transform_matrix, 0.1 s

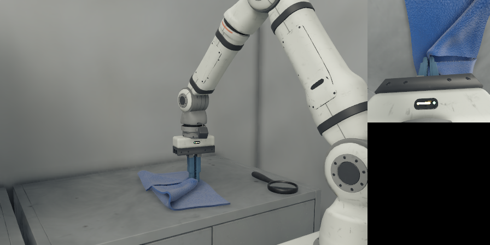R 545 59 32, -1 0 -100, 18 98 -1, 4. Camera -329 601 337, 86 -50 -14, -51 -86 -1
matrix: -0.983 0.184 -0.006 0.545 0.184 0.983 -0.004 0.059 0.005 -0.005 -1.000 0.032; gripper: 0.004

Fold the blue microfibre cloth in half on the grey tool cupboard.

matrix: -0.983 0.184 -0.006 0.545 0.184 0.983 -0.004 0.056 0.005 -0.005 -1.000 0.034; gripper: 0.005
